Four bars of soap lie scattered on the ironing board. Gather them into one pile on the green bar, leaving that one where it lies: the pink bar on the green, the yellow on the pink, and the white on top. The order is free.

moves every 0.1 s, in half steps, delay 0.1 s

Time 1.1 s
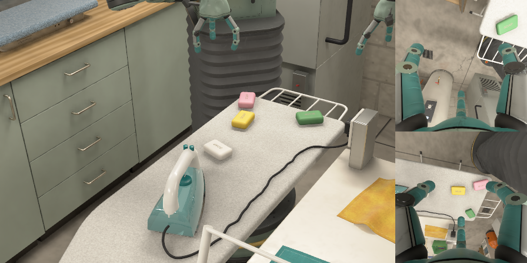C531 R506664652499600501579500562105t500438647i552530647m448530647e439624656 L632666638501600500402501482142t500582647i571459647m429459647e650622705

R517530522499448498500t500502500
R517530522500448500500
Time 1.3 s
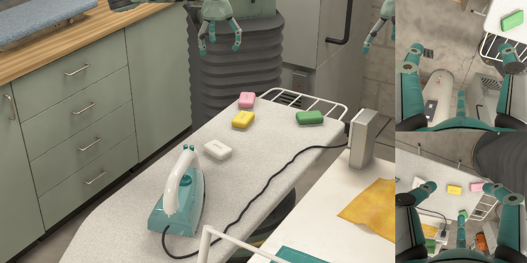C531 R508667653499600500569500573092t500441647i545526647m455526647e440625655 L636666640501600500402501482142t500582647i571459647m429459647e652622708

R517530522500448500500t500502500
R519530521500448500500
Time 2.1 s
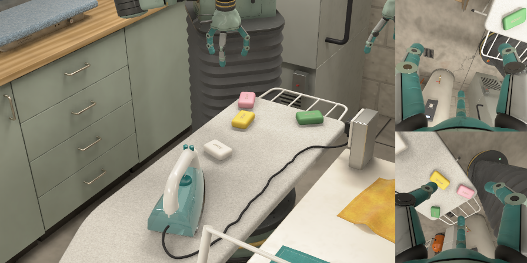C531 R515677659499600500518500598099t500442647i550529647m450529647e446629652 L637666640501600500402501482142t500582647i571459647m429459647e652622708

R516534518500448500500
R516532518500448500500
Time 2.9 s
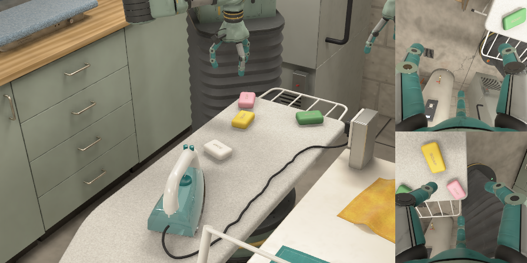C531 R521689664499600499461500592099t500442647i550529647m450529647e453633650 L637666640501600500402501482142t500582647i571459647m429459647e652622708

R514534517500448500500
R512534517500448500500
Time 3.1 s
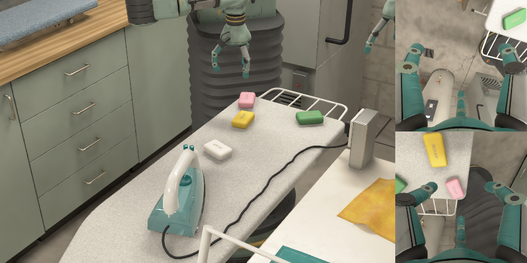C531 R523692665499600499448500585099t500442647i550529647m450529647e455634649 L637666640501600500402501482142t500582647i571459647m429459647e652622708

R514536517500448500500
R514536517499448498500
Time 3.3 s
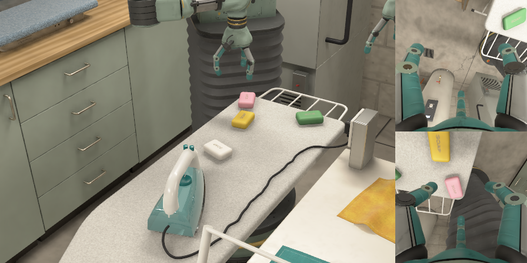C531 R524694666499600499436500577099t500442647i550529647m450529647e457635649 L637666640501600500402501482142t500582647i571459647m429459647e652622708

R514536517499448498500
R511534515500448500500
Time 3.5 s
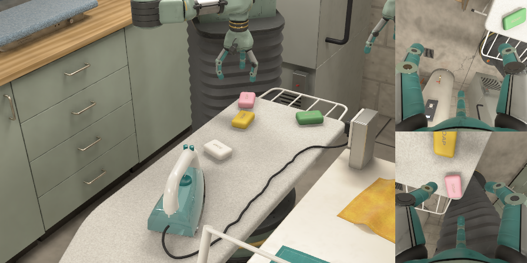C531 R526698668499600499426500567099t500442647i550529647m450529647e458636648 L637666640501600500402501482142t500582647i571459647m429459647e652622708

R511534515500448500500
R508532512500448500500
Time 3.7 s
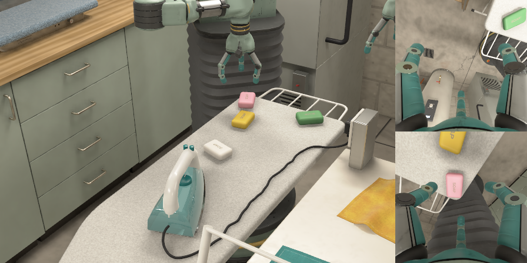C531 R527701669500600499417500555099t500442647i550529647m450529647e460637648 L637666640501600500402501482142t500582647i571459647m429459647e652622708

R507532510500448500500
R505526509500452500500
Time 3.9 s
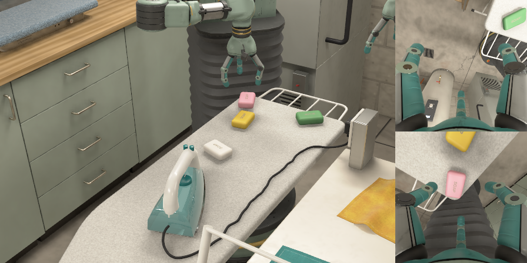C531 R528703670500600499410500543099t500442647i550529647m450529647e462638648 L637666640501600500402501482142t500582647i571459647m429459647e652622708

R502520506500458500500 L496496501
R501510504499470498500
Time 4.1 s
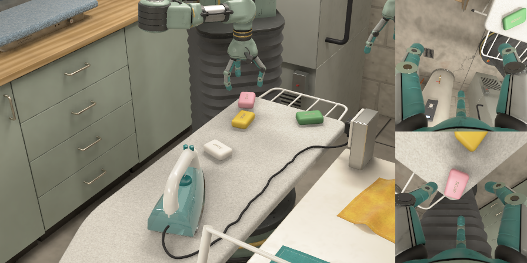C531 R529706670500600499404500530099t500442647i550529647m450529647e463638648 L637666640501600500402501482142t500582647i571459647m429459647e652622708

R499504503
hold
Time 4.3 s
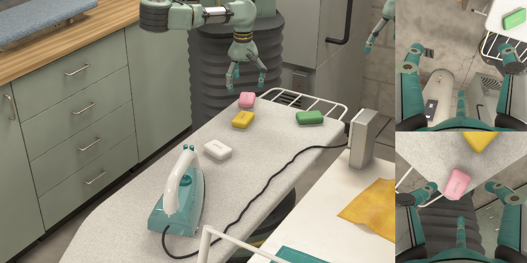C531 R529707671500600499402500520099t500442647i550529647m450529647e463638647 L637666640501600500402501482142t500582647i571459647m429459647e652622708

hold
hold
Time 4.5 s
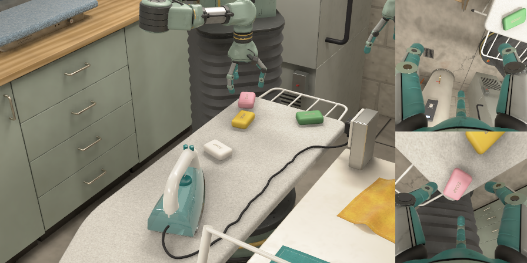C531 R529708671500600499401501517099t500442647i550529647m450529647e463638647 L637666640501600500402501482142t500582647i571459647m429459647e652622708

hold
L497496503
R497496503 L495494504
R495496504
hold
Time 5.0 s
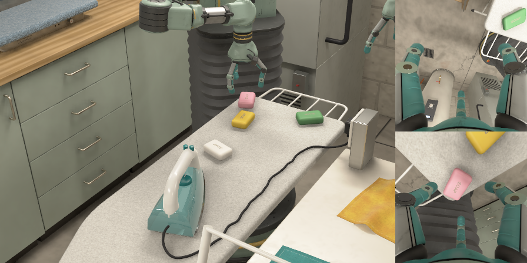C531 R529708671500600499401501517099t500442647i550529647m450529647e463638647 L637666640501600500402501482142t500582647i571459647m429459647e652622708

hold
L497496503
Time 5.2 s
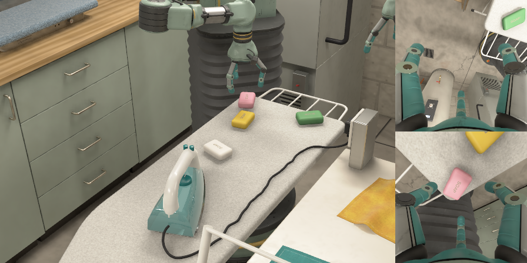C531 R529707671500600499401501517099t500442647i550529647m450529647e463638647 L637666640501600500402501482142t500582647i571459647m429459647e652622708

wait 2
R500516500
R500534500
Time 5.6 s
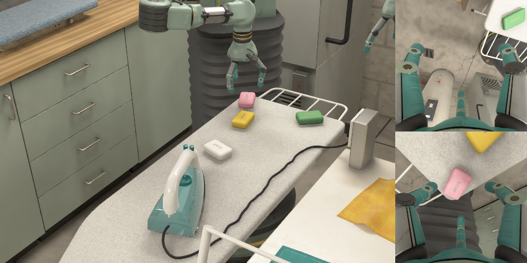C531 R529707671500600499401501517099t500442647i550529647m450529647e463638647 L637666640501600500402501482142t500582647i571459647m429459647e652622708

R500556500
R500564500
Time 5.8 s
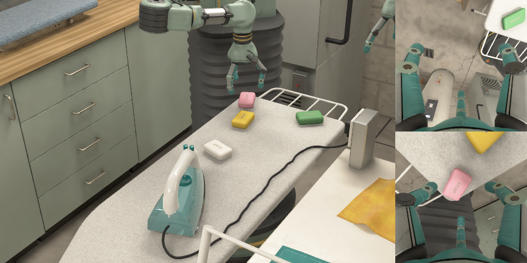C531 R529709671500600499401501517099t500442647i550529647m450529647e463640647 L637666640501600500402501482142t500582647i571459647m429459647e652622708

R498562501
R498550501500500500500t500504500i497498500m503498500
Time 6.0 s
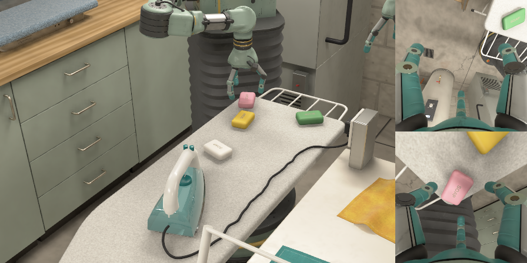C531 R529715671500600499401500517099t500442647i550529647m450529647e464643647 L637666640501600500402501482142t500582647i571459647m429459647e652622708

R499532503t500512500i490495500m510495500
R499518503i490495500m510495500
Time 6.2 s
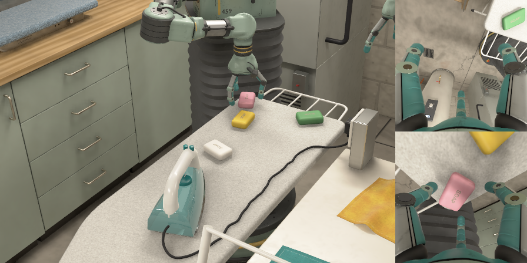C531 R529719670500600499401500517099t500443647i550528647m450528647e464647647 L637666640501600500402501482142t500582647i571459647m429459647e652622708

Rt500508500i490494500m510494500
Rt500508500i490494500m510494500
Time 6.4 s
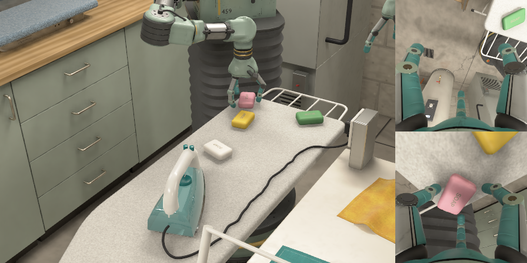C531 R529721671500600499401500517083t500452647i543525647m457525647e464648647 L637666640501600500402501482142t500582647i571459647m429459647e652622708

Rt500511500i490494500m510494500
Rt500501500i499500500m501500500
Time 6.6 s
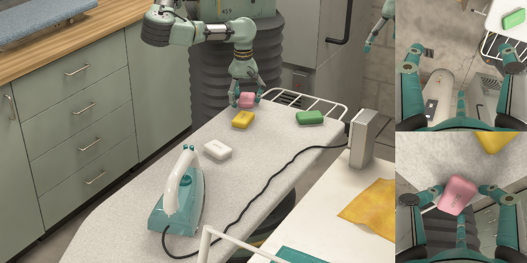C531 R529722671500600499401500517073t500455647i538522647m462522647e464648647 L637666640501600500402501482142t500582647i571459647m429459647e652622708

Rt500502499i497498499m503498499
Rt500506498i493494497m506494497
R498494501t500509498i491493497m509493497
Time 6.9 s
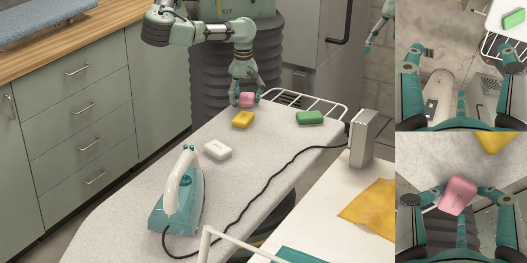C531 R529722671500600499401500517068t500456647i535521647m465521647e464648647 L637666640501600500402501482142t500582647i571459647m429459647e652622708

R502484499i493494498m507494498
R511472495500506500500t500512498i493493498m508493498
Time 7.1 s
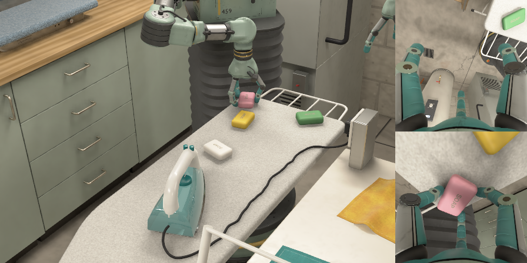C531 R529722670500600499401500517064t500456646i532520646m468520646e464649647 L637666640501600500402501482142t500582647i571459647m429459647e652622708

R524462488500514500500i495493499m506492499
R538458480500528500500
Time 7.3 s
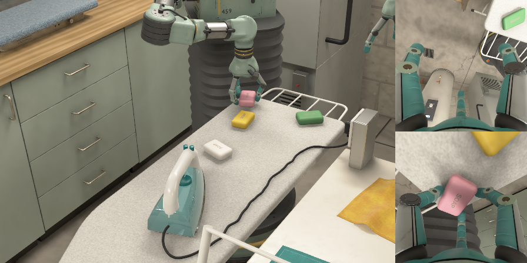C531 R530720670500600499402500518063t500456646i531520645m468520646e465647647 L637666640501600500402501482142t500582647i571459647m429459647e652622708

R552456471500538500500
R560460465500546500500t500511498i496492499m505491498
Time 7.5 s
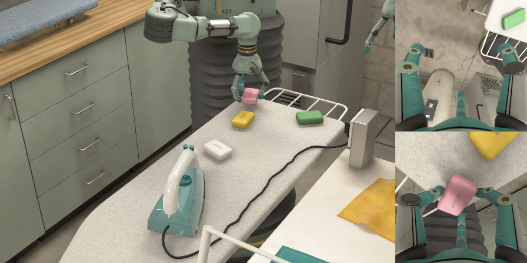C531 R533717668500600499403500525062t500456646i531519646m468520646e467646647 L637666640501600500402501482142t500582647i571459647m429459647e652622708

R566464463500550500500
R568470462499550498500
